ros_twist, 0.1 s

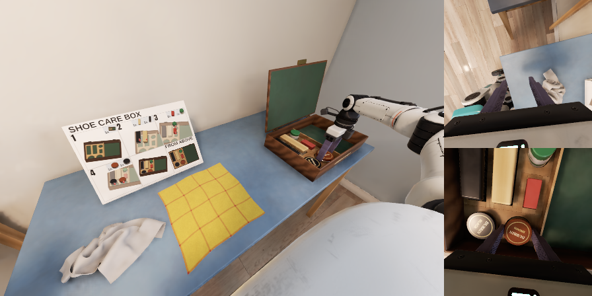R 326 -745 40, 0 0 -100, 0 -100 0, 74. L 302 314 182, 0 0 -100, 100 -9 0, 61. Base. Head -32 40. Camera 142 -45 524, 65 -41 -64, -53 -85 0

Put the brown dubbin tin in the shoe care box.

right_twist: {linear: {x: 0.001, y: -0.001, z: -0.009}, angular: {x: 0.00, y: 0.00, z: 0.00}}
right_gripper: {position: 0.060}
left_twist: {linear: {x: 0.000, y: 0.000, z: 0.000}, angular: {x: 0.00, y: 0.00, z: 0.00}}
left_gripper: {position: 0.061}
cmd_vel: {linear: {x: 0.000, y: 0.000}, angular: {z: 0.00}}
head: {pan: 0.00, tilt: 0.00}
